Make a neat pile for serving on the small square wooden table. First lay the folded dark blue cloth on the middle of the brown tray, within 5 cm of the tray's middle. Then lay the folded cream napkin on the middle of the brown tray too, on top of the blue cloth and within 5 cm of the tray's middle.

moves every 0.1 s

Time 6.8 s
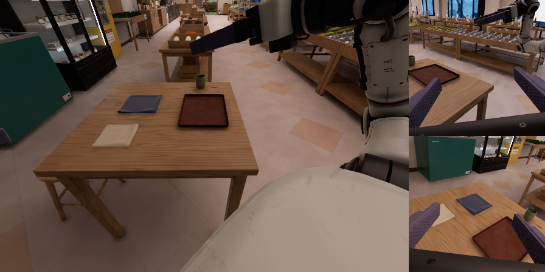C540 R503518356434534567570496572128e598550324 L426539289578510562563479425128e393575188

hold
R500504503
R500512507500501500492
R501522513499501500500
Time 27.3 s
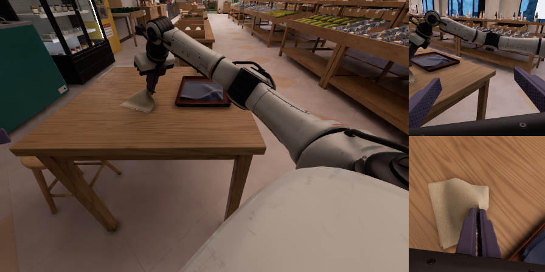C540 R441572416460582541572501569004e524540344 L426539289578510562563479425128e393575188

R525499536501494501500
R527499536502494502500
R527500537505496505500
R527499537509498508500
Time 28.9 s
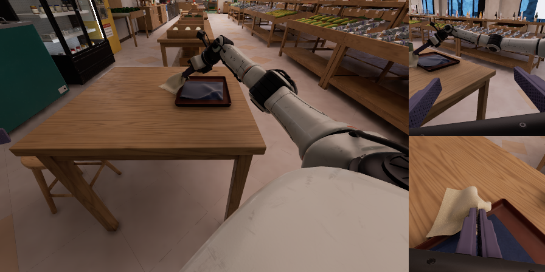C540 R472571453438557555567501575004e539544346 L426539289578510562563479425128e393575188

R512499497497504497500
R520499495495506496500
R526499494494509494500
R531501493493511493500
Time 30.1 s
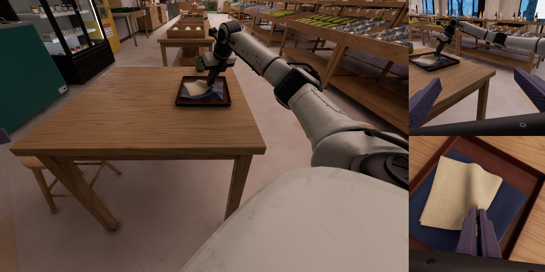C540 R504578440480586548592500538004e554542346 L426539289578510562563479425128e393575188

R509512482495503498500
R505512487497501499500
R502509492498501500500
R500506496498500500500
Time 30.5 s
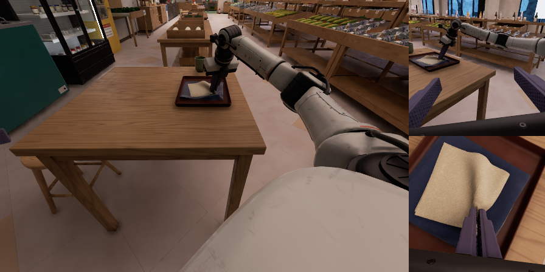C540 R506583435483588545594500535004e559544345 L426539289578510562563479425128e393575188

R501503499
hold
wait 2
R502503501500500499511
R503504501500500499525
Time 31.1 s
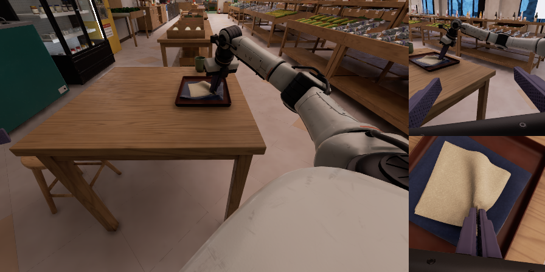C540 R506583434483588544594500535004e559544345 L426539289578510562563479425128e393575188

R504505501
R504504502500500500539
hold
hold
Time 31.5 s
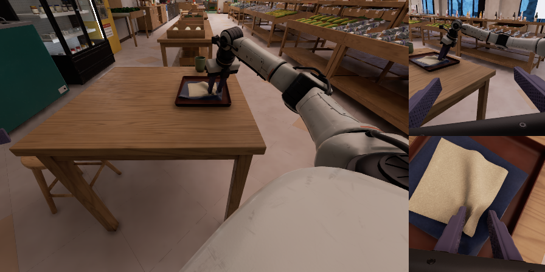C540 R508584435483588544594500535043e560544345 L426539289578510562563479425128e393575188

R500501500
hold
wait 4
R500494499500501500500
R501485497
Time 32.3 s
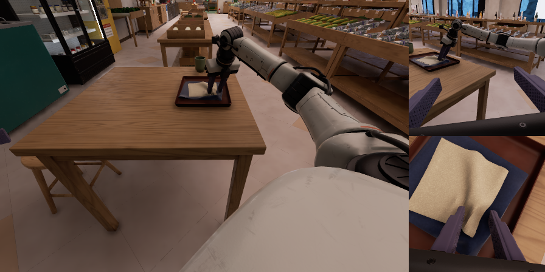C540 R508583435484588544594500535043e560544345 L426539289578510562563479425128e393575188

R501474493501501500500
R502466489502502501523
R504462483503502501500
R506461478502502501540
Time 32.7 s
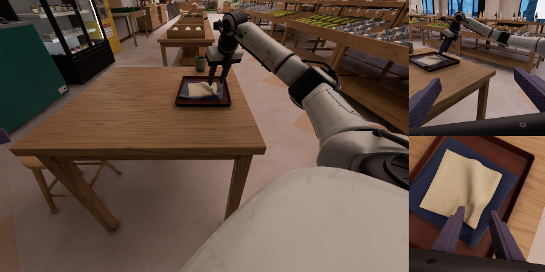C540 R509570430484587547595500533043e564541344 L426539289578510562563479425128e393575188

R506463472502502501540
R506466469502502501540
R506471470502502500540
R505475474501502500540
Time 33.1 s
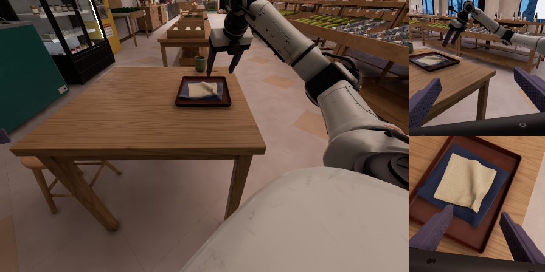C540 R512556419484585551595500530083e571538342 L426539289578510562563479425128e393575188

R504481480500502501540
R502488487500501501530
R501494493
hold
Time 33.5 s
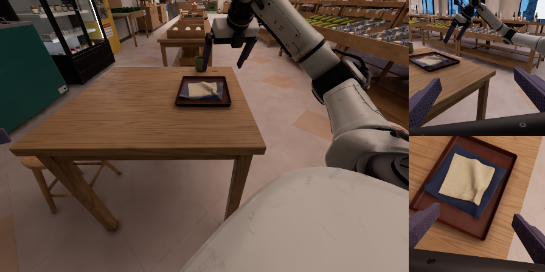C540 R513549411485584552596500528128e573537341 L426539289578510562563479425128e393575188

hold
hold
hold
hold
